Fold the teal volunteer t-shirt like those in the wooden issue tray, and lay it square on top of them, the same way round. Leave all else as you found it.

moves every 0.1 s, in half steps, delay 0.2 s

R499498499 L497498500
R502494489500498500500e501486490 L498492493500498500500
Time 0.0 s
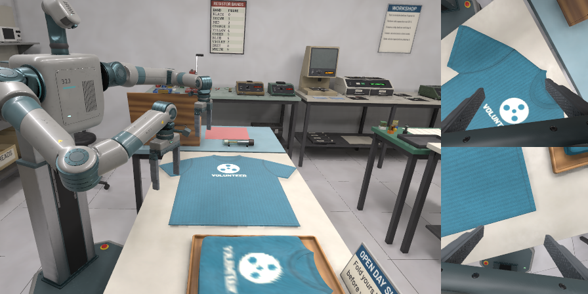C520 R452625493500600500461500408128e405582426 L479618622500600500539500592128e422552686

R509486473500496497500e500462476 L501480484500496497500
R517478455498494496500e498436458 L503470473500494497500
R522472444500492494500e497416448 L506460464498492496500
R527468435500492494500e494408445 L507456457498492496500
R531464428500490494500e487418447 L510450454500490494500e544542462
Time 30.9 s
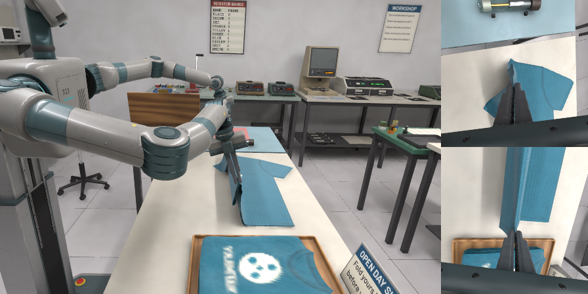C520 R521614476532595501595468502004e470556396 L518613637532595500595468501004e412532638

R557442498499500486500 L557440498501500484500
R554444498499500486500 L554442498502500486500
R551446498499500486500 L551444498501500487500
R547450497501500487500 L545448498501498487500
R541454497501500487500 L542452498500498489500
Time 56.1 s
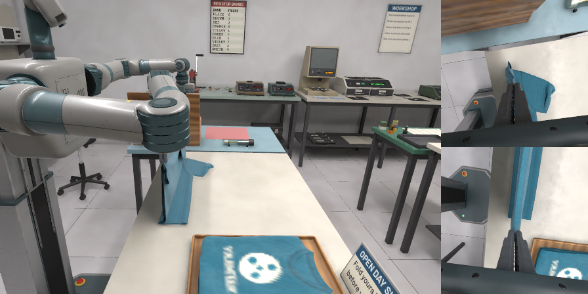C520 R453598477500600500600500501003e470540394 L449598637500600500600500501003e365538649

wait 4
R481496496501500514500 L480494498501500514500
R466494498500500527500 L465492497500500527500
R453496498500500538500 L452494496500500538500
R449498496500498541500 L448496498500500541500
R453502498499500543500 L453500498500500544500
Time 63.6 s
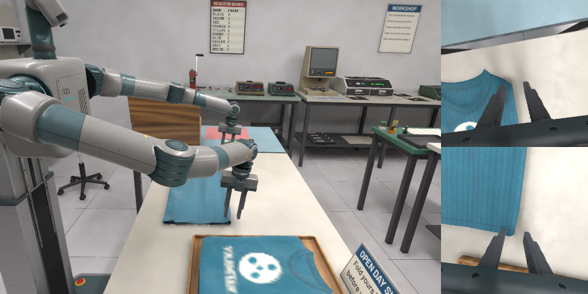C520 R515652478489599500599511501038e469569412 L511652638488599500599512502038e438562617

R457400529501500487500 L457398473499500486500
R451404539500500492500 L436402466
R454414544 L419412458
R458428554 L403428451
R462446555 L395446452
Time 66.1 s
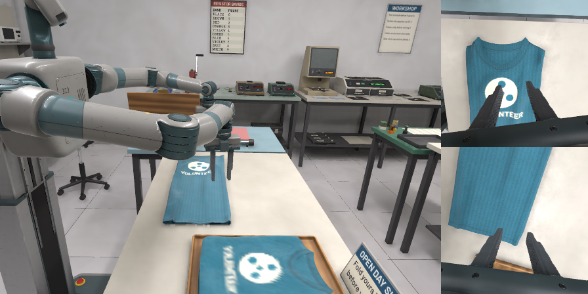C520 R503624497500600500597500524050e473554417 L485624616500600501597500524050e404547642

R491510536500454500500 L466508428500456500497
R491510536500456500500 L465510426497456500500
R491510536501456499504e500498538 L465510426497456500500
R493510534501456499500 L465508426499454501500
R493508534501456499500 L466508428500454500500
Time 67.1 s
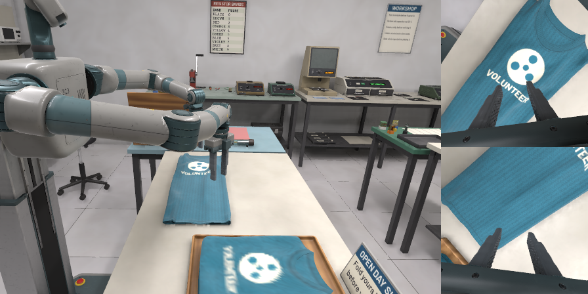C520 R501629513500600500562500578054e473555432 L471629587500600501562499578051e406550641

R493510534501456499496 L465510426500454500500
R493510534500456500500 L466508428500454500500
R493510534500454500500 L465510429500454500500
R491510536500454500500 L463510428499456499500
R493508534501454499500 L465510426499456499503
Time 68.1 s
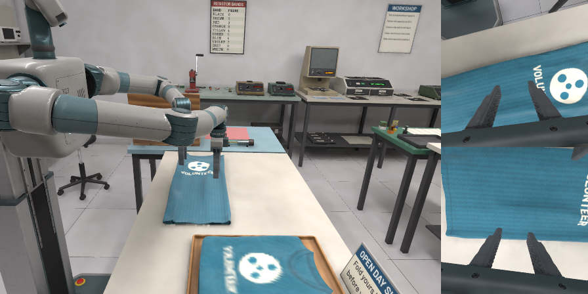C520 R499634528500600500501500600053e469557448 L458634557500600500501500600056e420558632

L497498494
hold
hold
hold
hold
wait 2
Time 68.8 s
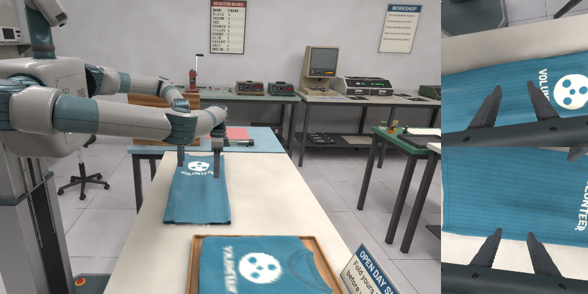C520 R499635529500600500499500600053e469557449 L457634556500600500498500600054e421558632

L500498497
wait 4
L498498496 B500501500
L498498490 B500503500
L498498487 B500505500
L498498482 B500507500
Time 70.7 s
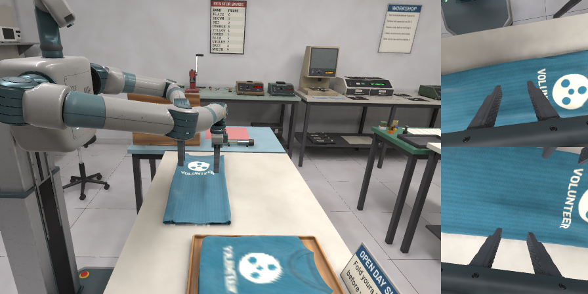C520 R498635542500600500499500600053e469557461 L457635557500600500498500600054e430562636

L498498458 B500515500
L500498459 B500514500
L498498460 B500513500
L499498463 B500513500
L497498468 B500511500
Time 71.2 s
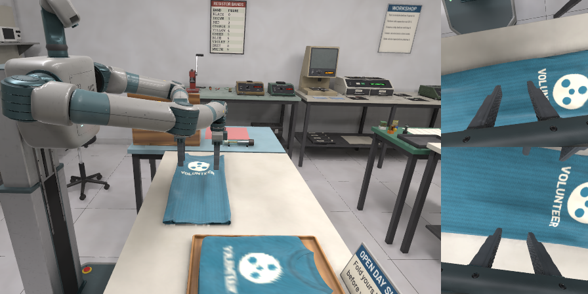C520 R498635550500600500499500600053e469557470 L457635556500600500498500600054e437564638

L498498473 B500509500
L498498476 B500507500
L498498479 B500506500
L499498486 B500504500
hold
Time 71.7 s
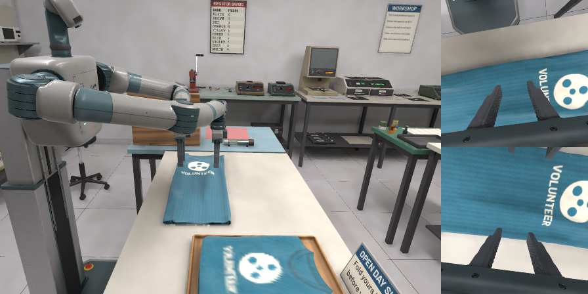C520 R498635555500600500499500600053e469557475 L457635556500600500498500600054e441566638

L498498496
hold
hold
hold
hold
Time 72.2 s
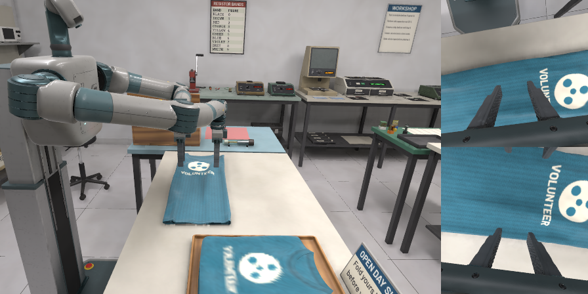C520 R498635556500600500499500600053e469557476 L457635555500600500498500600054e442566638

R499522504500498500500 L499522501500498500500
R500546508500494500500 L499548501500496500500
R499566507 L499566501
R500572503 L500572500
R499572499 L499570499
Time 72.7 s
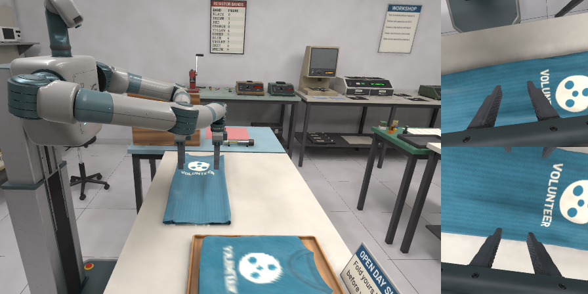C520 R498639557500600500497500600053e468559478 L457639556499600500497500600054e441568638

R497568497501500499500 L497568497
R497560497 L497560497
R499552499 L497552497
R499540499 L499542499
R499532499 L499532499
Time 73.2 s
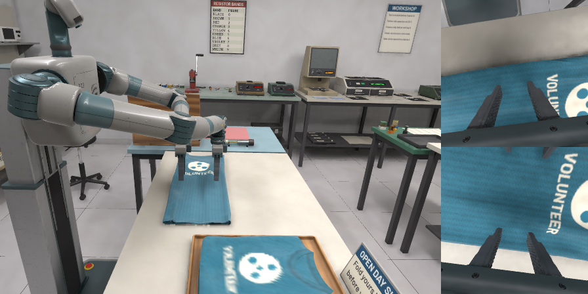C520 R499655557500600500496500600053e464569481 L458655556499600500497500600054e438577637

R497522497 L499522499
R497518497 L499516499
L499510499
L499506499
hold
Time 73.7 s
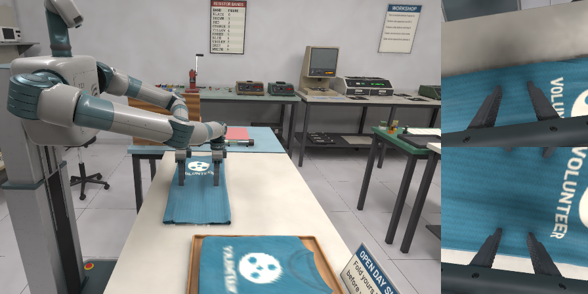C520 R498660557500600500496500600053e463572482 L458659556500600500497500600054e437580637

hold
R499502499500500500493 L499504499500500500492
hold
hold
hold
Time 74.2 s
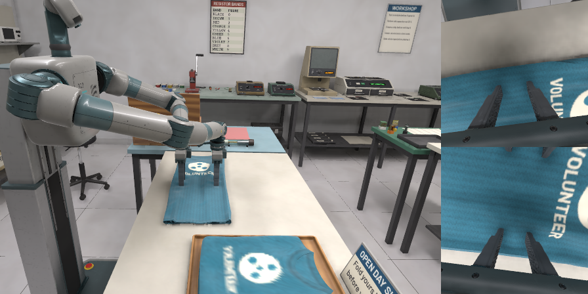C520 R499660557500600500496500600046e463572482 L458660556500600500497500600046e437580637

R497502497500500500493 L497504500500500500493
hold
hold
hold
R497502497500500500493 L499504499500500500494
hold
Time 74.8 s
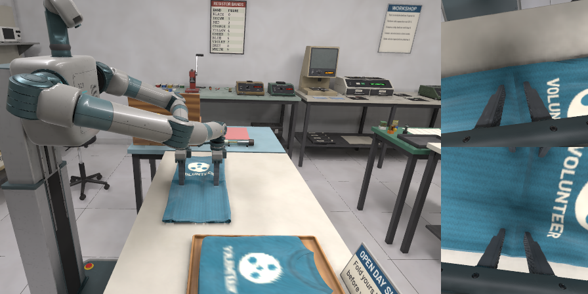C520 R499660557500600500496500600040e463572482 L458660556500600500497500600039e437580637

hold
hold
R499502499500500500493 L499504499500498500492
hold
hold
L497504500500500500500
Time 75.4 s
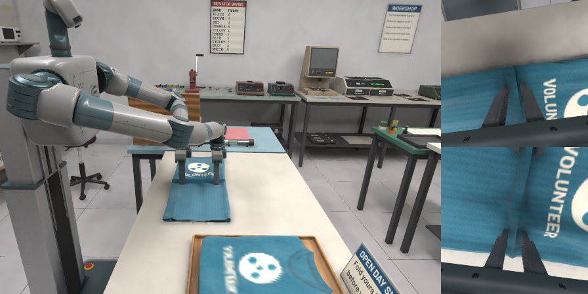C520 R498660557500600500496500600026e463572482 L458659556500600500496500600026e437580637

R497502497500500500493 L496504499500500500493
Le503496500
hold
L499506499
hold
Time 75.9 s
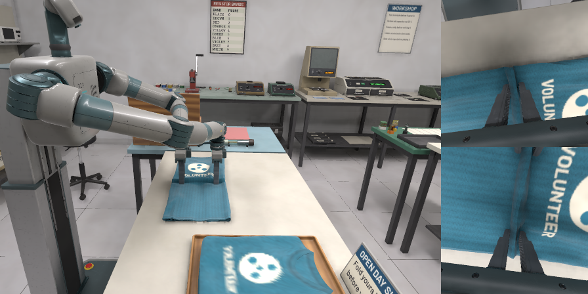C520 R498660557500600500496500600019e463572482 L458659556500600500496500600020e437580637

R500504497500500500493 L499506499500500500493
hold
hold
hold
R497502497500500500495 L496506499500500500494
hold
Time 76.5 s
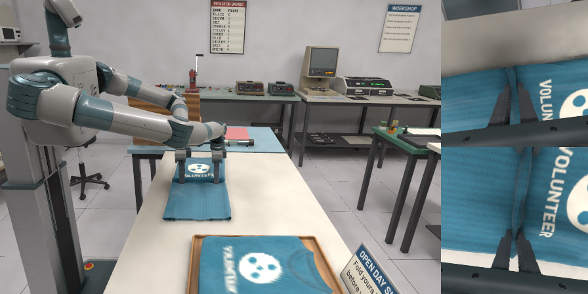C520 R499660557500600500496500600013e463573482 L458659556500600500496500600014e438579637

hold
hold
hold
L497508500501500501495
L497508500501500501495
hold
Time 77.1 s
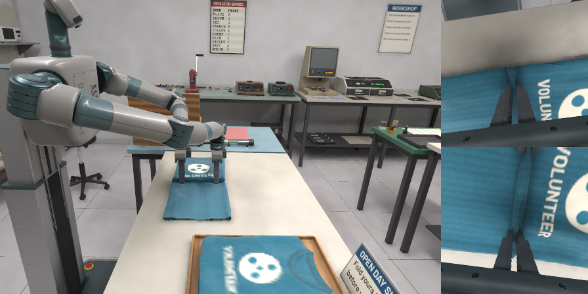C520 R498660557500600500496500600009e463573482 L458659556501600500496500600010e438579637

hold
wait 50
R500494497e500492503 L496498499
R500482497e504486504 L496488499
R500468497e507480498 L496474499
R499456499e508476497 L496460499
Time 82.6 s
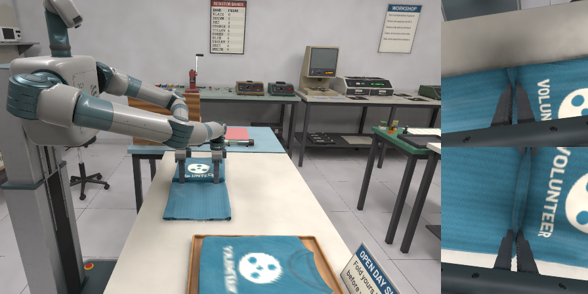C520 R499659557500600500496500600009e463571482 L458659556500600500496500600008e438579637

R497446497 L496446499
R497440497 L497440497500500500500
R497438497 L497438497
R499434499 L499436499
R497432497 L499432499
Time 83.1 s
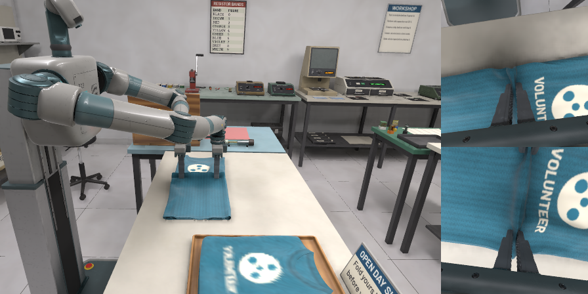C520 R499651557500600500496500600009e465567480 L457651556500600500496500600008e439575638

R499428499 L499428499
R497426497 L497426497
R497426497 L497426497
R497426497e507458498 L497428497
R497428497e507456504 L499428499
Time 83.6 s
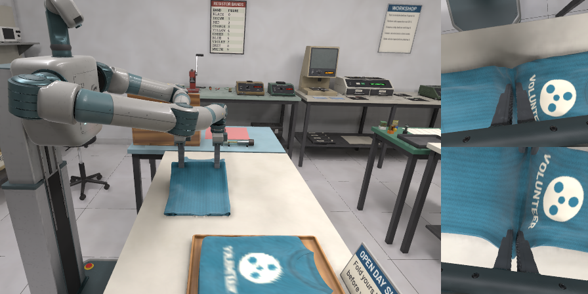C520 R499638557500600500496500600009e468560478 L457637556500600500496500600008e441568638

R499426499e506454505 L499426499
R497426497 L499426499
R497426497 L499426499
R498426496 L496428499e510452501
R497430497 L497430497
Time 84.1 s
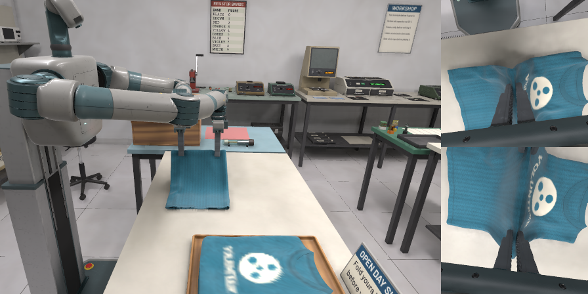C520 R499623557500600500496500600009e469550477 L457622556500600500496500600008e443560639

R497434497 L497434497
R497442497 L497442497
R497450497 L497450497
R499464499 L499466499
hold
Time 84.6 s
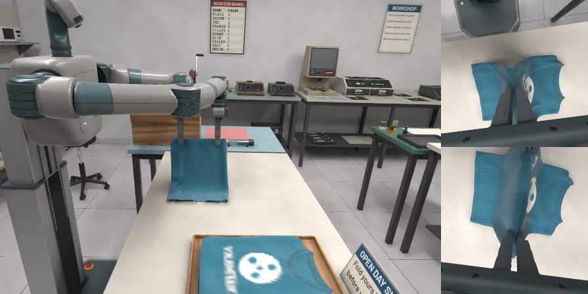C520 R499609557500600500496500600009e470543477 L457609556500600500496500600008e445551638

L499492499
hold
hold
hold
hold
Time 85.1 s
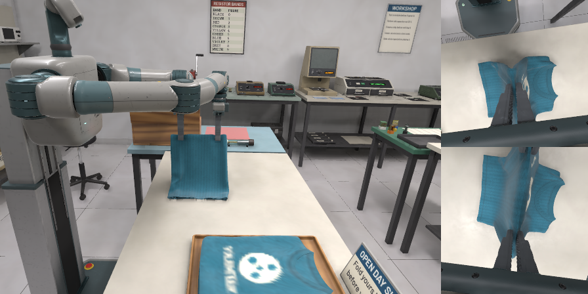C520 R499605557500600500496500600009e470540477 L457605556500600500496500600008e446549638

hold
R497498497
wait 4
R497480497 L497480497
R497462497 L497462497
R497446497 L497448497
R497442497 L497444497
R496442499 L497444497
R497444497 L497444497
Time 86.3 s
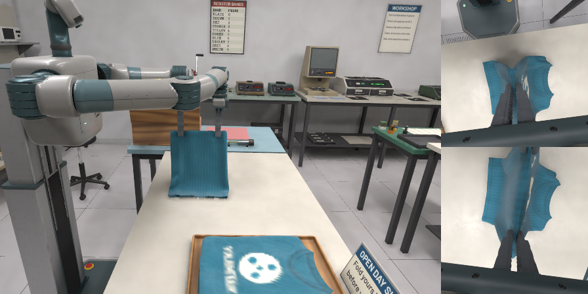C520 R499599557500600500496500600009e470538477 L457599556500600500496500600008e446546638

R499444499e495464506 L499442499
R497444497 L499442499e499448501
R497442497 L497442497e497440500
R497442497 L497442497e494438503
R497442497 L497444497
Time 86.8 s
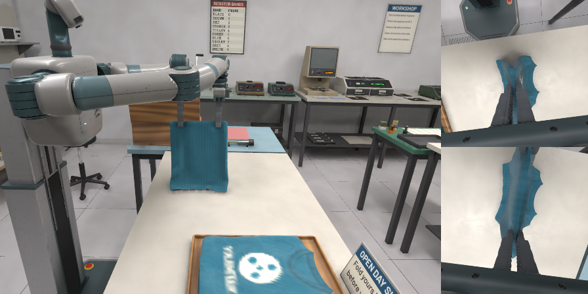C520 R499587557500600500496500600009e469529478 L457586556500600500496500600008e447535638

R497442497 L499444499
R498446493501504501500 L499446499501504501500
R498448490503506500500 L499448499503506500500e498458493
R498452485503510500500 L500450497504510498500e495446493
R499452483504510498500 L500452497506510500500e495446493
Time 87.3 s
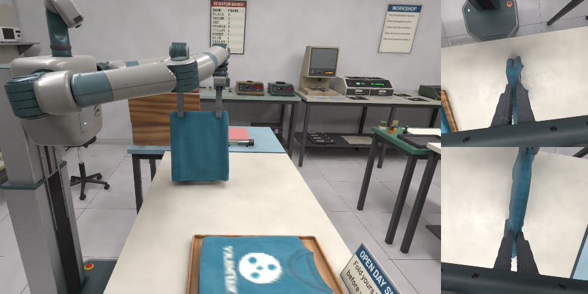C520 R499576557500600500497500600009e469524478 L457577556500600500497500600008e446527637

R498452482506510500500 L499452499506510500500
R498456485504510501500 L499456499504510501500e495460493
R500468489 L499468499503508500500e494472500
hold
hold
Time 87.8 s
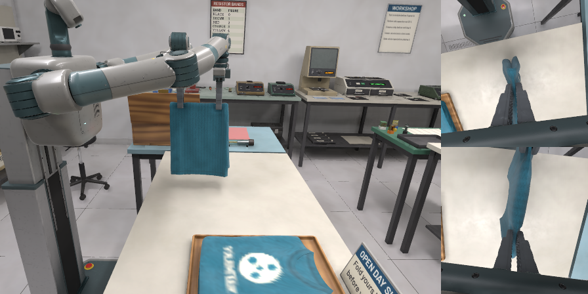C520 R499567554500600503505497600009e469519475 L458567556500600503505497600008e445515635

R497496497
hold
R496496496501500499500
hold
R497498497
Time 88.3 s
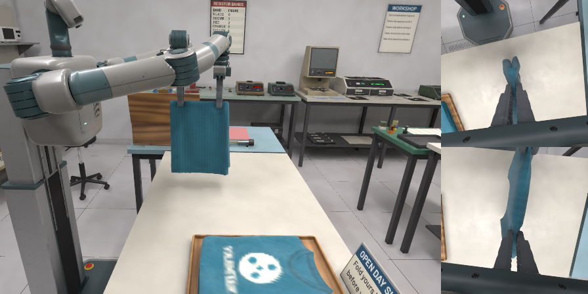C520 R499566554500600503505497600009e468518475 L458566556500600503506497600008e445514635

hold
hold
hold
hold
hold
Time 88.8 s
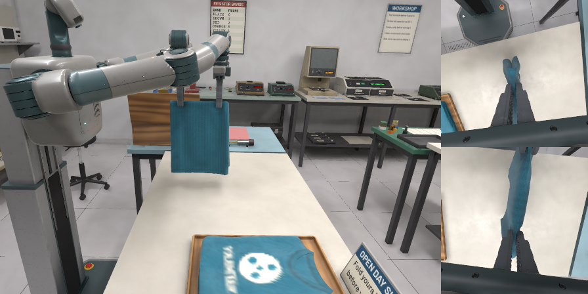C520 R499566554500600504505496600009e469518474 L458566556500600503506497600008e445514635

hold
hold
hold
hold
hold
R502488474503514500500 L504488493503512500500
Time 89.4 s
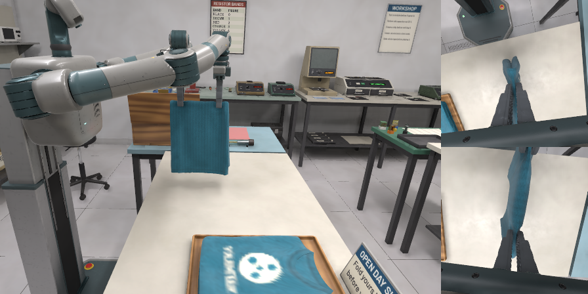C520 R499566554500600504505496600009e469518474 L458566556500600503506497600008e445514635

R505480453506526500500 L510480490506526500500e508480483
R509474435508536500500 L516474485510536498500e508460474
R507472428510538498500 L519472482511538497500e503448473
R506470426508540497500 L522470482510540495500e502448472
R504470430508540497500 L522470485508540497500e503458473
R503472432508540497500 L525470485508540497500e503458473
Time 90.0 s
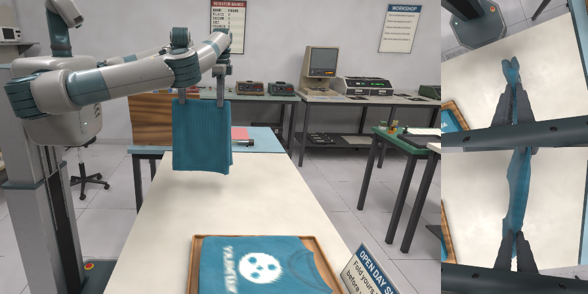C520 R501563545501600507522493597009e471518463 L461563555501600507522493597008e446509631

R503474432508538497500 L526472483508540497500e503458470
R509478426508538497500 L533478476508538494500e507466466
R514482423508536497500 L540484469508538494500
R518488421508536497500 L544488464510536493500
R517490423508536494500e491500421 L548490463510536493500e520484455
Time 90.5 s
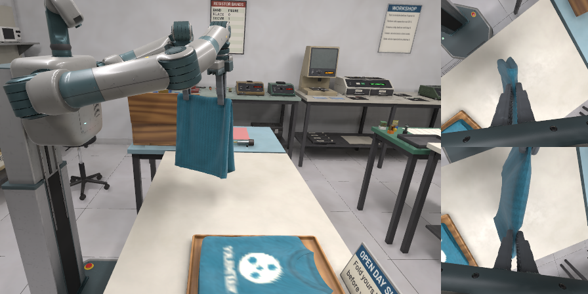C520 R503558531507599512548486587009e471516446 L466558552506599512548486587008e447499626

R516492424508536494500 L550490464508536491500e513474457
R514490423507534493500 L550490464507536493500e511476459
R513488425507534493500 L549488461505536491500
R514488426505534494500 L551490460505536491500
R514490429505536494500 L554490460507536490500
